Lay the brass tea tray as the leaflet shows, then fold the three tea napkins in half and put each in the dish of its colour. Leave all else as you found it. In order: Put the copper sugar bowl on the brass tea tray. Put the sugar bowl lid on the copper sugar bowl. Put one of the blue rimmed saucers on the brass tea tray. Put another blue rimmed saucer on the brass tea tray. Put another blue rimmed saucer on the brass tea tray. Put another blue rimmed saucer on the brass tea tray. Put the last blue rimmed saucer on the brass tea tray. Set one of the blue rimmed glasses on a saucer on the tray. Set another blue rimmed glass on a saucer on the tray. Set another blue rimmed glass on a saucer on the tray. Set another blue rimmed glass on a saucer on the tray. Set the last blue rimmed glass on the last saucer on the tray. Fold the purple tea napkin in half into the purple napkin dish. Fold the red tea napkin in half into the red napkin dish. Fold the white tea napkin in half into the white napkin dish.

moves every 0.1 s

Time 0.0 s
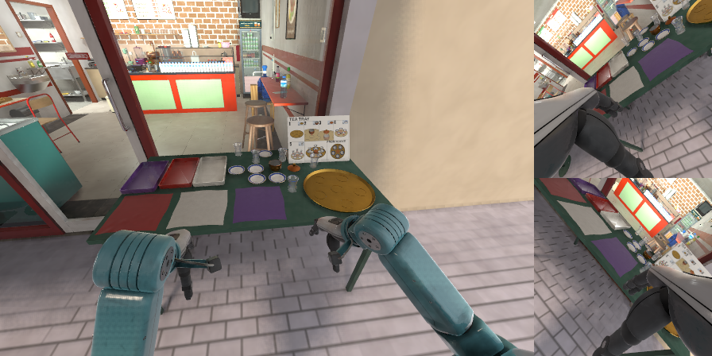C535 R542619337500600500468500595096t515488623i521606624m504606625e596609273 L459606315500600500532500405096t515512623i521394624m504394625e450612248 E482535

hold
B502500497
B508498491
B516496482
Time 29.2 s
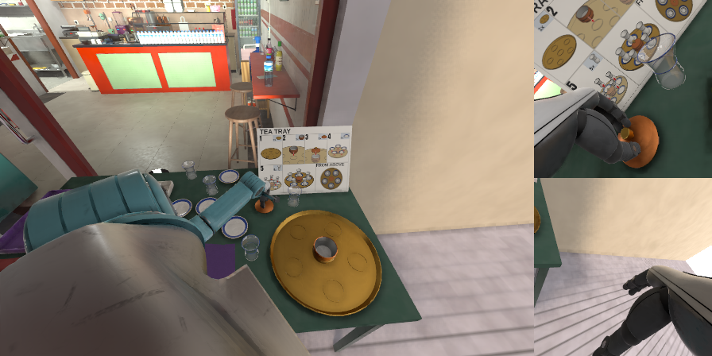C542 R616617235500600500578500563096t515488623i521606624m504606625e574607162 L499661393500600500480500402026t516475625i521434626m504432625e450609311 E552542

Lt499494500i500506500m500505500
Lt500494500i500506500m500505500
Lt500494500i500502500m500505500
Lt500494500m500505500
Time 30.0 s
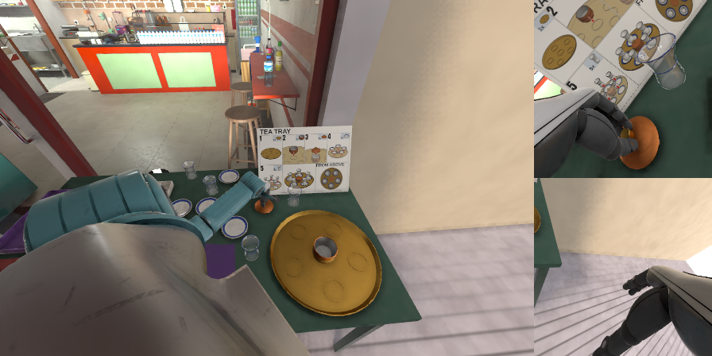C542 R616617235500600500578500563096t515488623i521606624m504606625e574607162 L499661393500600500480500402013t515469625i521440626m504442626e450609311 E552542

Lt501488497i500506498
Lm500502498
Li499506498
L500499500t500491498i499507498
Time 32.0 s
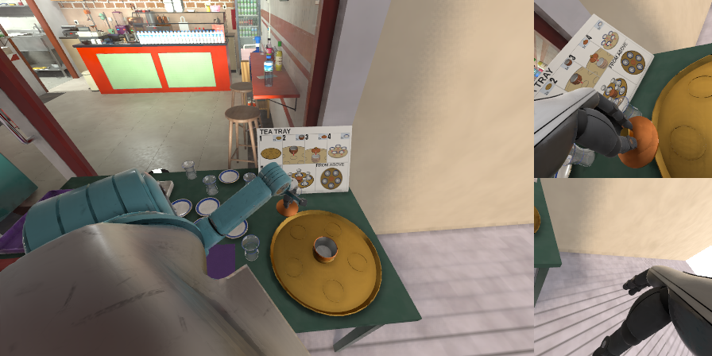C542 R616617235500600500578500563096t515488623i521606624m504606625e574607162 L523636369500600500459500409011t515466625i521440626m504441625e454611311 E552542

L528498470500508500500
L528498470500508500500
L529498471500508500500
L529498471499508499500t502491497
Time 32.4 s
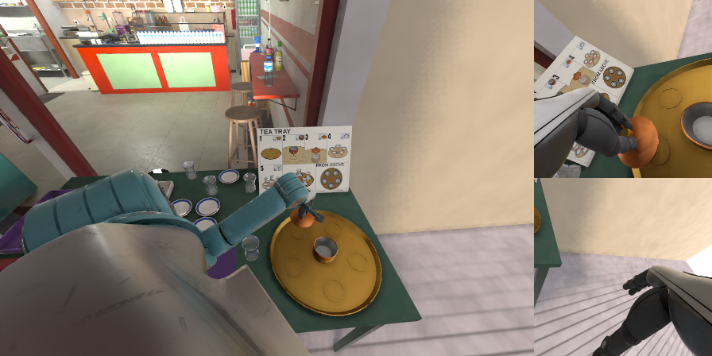C542 R616617235500600500578500563096t515488623i521606624m504606625e574607162 L535636357500600500448500414011t515466625i521440626m504441625e460613308 E552542

L528498471499508499500
L528499472500507500500
L525503474500506500500
L522507477500505500500
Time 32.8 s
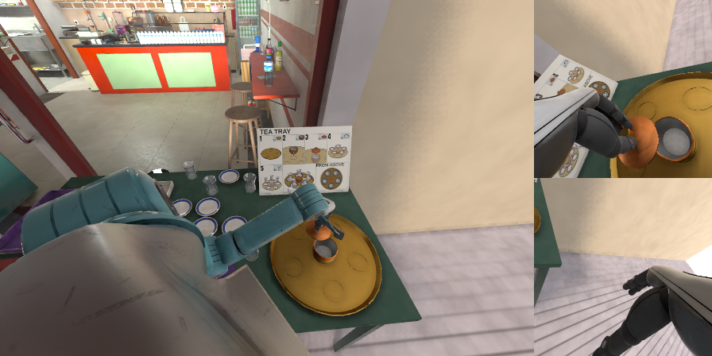C542 R616617235500600500578500563096t515488623i521606624m504606625e574607162 L547636346500600500440500420010t515466625i521440626m504441625e467614306 E552542

L516511483
L512513488500502500500
L508512491
L505510494
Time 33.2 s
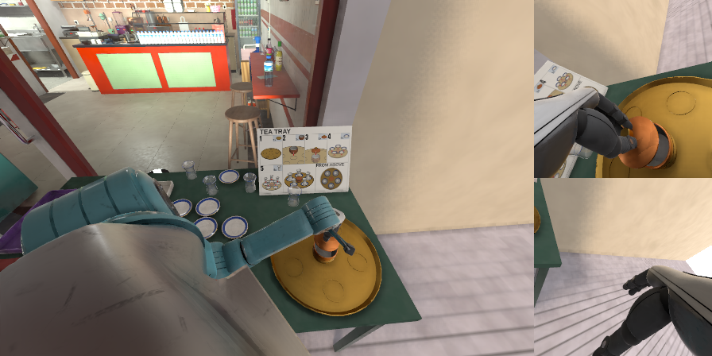C542 R616617235500600500578500563096t515488623i521606624m504606625e574607162 L553640340500600500437500422010t515466625i521440626m504441625e470615303 E552542

L502505497
L501502499
hold
hold
hold
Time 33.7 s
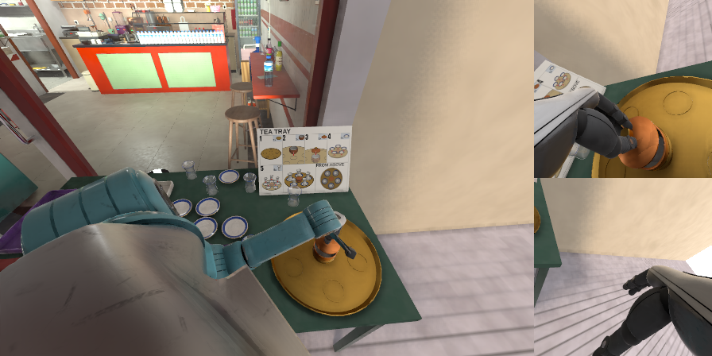C542 R616617235500600500578500563096t515488623i521606624m504606625e574607162 L553642339500600500437500422010t515466625i521440626m504441625e471615302 E552542

L500503500
L500507500
L500510500
L500510500
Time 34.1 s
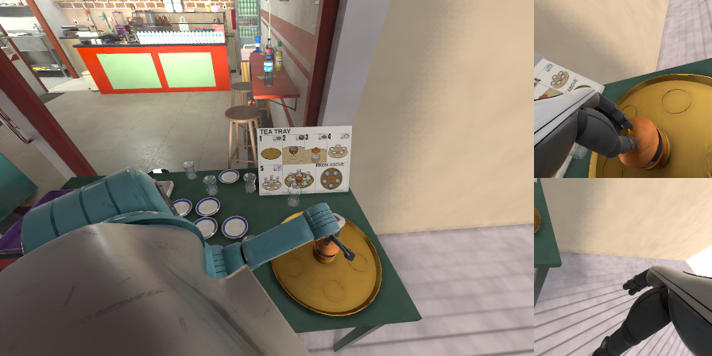C542 R616617235500600500578500563096t515488623i521606624m504606625e574607162 L553645339500600500437500422010t515466625i521440626m504441625e470615301 E552542

L500510500
L500509500
L500508500
L500507500
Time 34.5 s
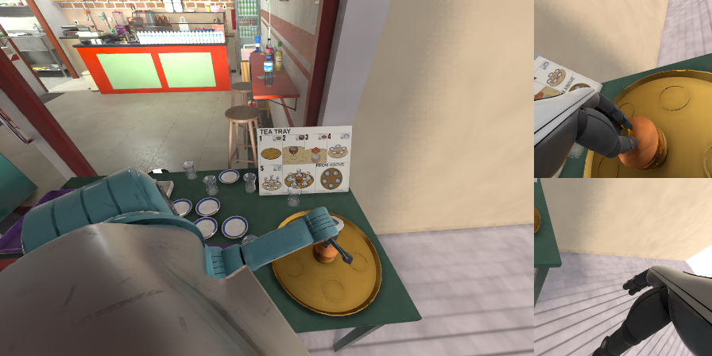C542 R616617235500600500578500563096t515488623i521606624m504606625e574607162 L553649340500600500437500422010t515466625i521440626m504441625e469616301 E552542

L500505500
L500504500
hold
Lt501491498m500502500
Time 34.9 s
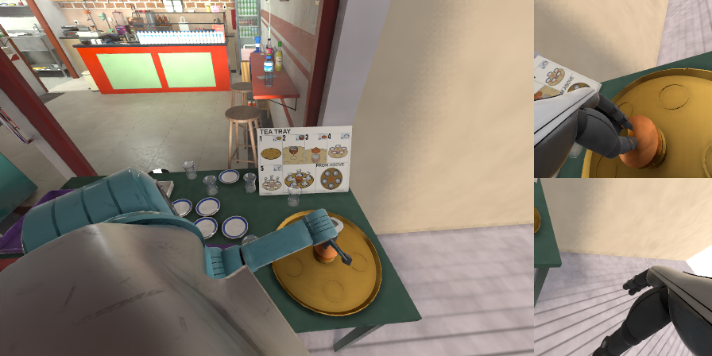C542 R616617235500600500578500563096t515488623i521606624m504606625e574607162 L553650340500600500437500422010t515467625i521441625m504442625e469616300 E552542

Lt501489497i499507497
Lt501488497i499508497
Lt501487496
Lt501493498i500504499
Lt501500500i501500500m500500499
Lt500501500i500499500m500499500
Lt500502500i500498500m500498500
Lt500502500i500498500m500497500
Lt500503500i500497500m500497500
Lt500507500i500492500m500491500
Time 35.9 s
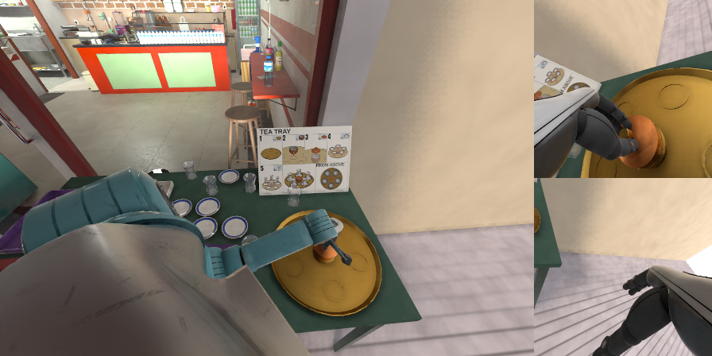C542 R616617235500600500578500563096t515488623i521606624m504606625e574607162 L553650340500600500437500422018t515471625i521437625m504438625e469616300 E552542

Lt500510499i500489500m500489500
Lt500508499
hold
Lt500501500
hold
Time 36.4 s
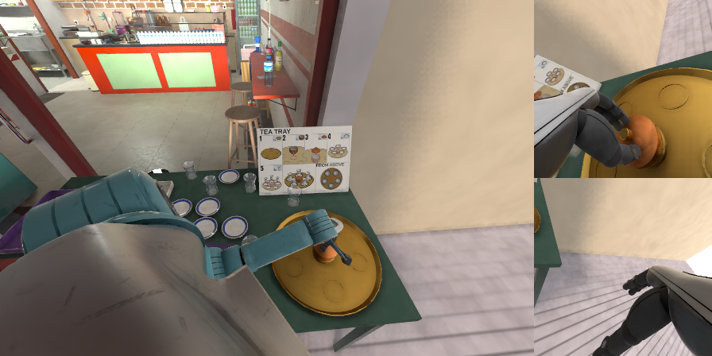C542 R616617235500600500578500563096t515488623i521606624m504606625e574607162 L553650340500600500437500422036t515479624i521427625m504428625e469616300 E552542

hold
hold
L500494500t500501500i500499500m500498500
L500487500t500503500i500498500m500497500
L500480500i500497500m500496500
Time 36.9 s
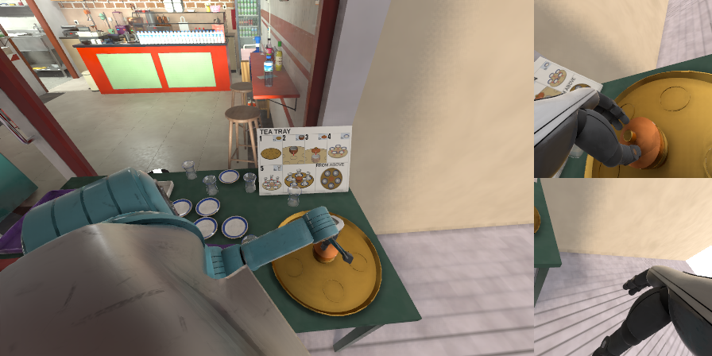C542 R616617235500600500578500563096t515488623i521606624m504606625e574607162 L553646339500600500437500422039t515480624i521426625m504426625e469616300 E552542

L499475500
L497470501500499500500t501505500i500495500m500495500e504497510
L491467503t501503500i500498500m500498500e502497511
L478471508500498500500t500508500i500493500m500493500e491497509
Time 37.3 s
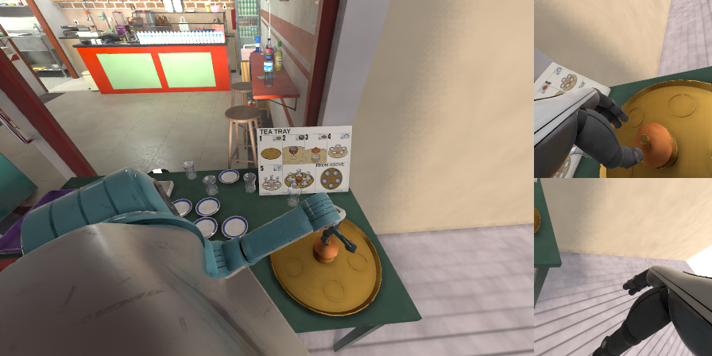C542 R616617235500600500578500563096t515488623i521606624m504606625e574607162 L550634340501600500438500421047t515484624i521422625m504422625e470615304 E552542

L465479514500496500500t500502500i500498500m500498500
L457489516500495500500t500507500i500493500m500494500
L454496517499495501500t500502500i500498500m500499500
L454499517500495501500t500507500i500493500m500493500
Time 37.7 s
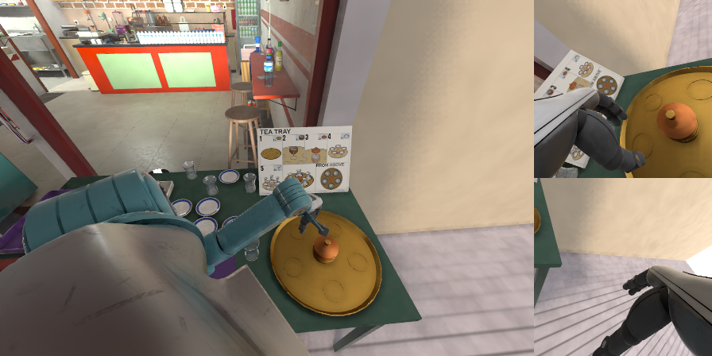C542 R616617235500600500578500563096t515488623i521606624m504606625e574607162 L533630347500600500444500417058t515490624i521416626m504417625e459614305 E552542

L454500518500495500500t500502500i500499500m500498500
L453500517500495500500t500507500i500494500m500493500
L453501517500494501500t500502500i500498500m500498500
L453502516500494501500t500507500i500493500m500493500
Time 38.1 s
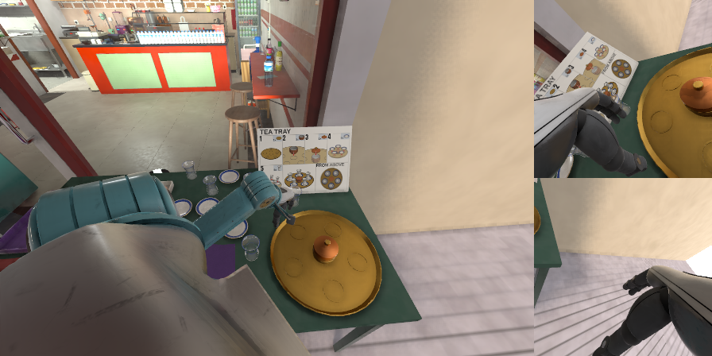C542 R616617235500600500578500563096t515488623i521606624m504606625e574607162 L513630353500600500450500413068t515495624i521412626m504411625e443611302 E552542

L453504516500494500500t500502500i500498500m500498500
L453506514500494500500t500507500i500493500m500493500
L454507513500494501500t500503500i500498500m500497500
L455508512500494501500t500508500i500492500m500492500
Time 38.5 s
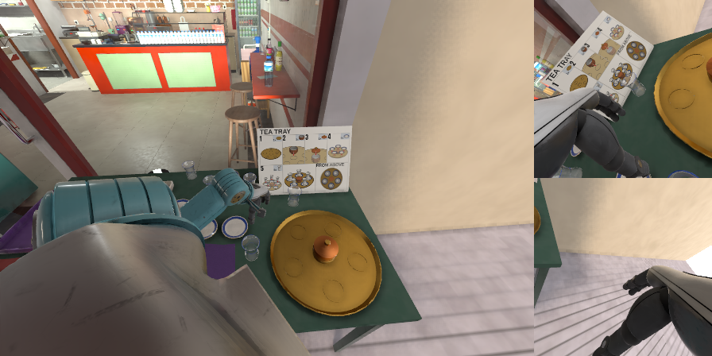C542 R616617235500600500578500563096t515488623i521606624m504606625e574607162 L494632359500600500458500409080t515501624i521406626m504406625e429606296 E552542

L456509512500494500500t500503500i500497500m500497500
L460509511500494500500t500507499i500493499m500493500
L465508510501495500500t500503500i500497500m500497500
L472506508501496501500t500507499i500493499m500492500
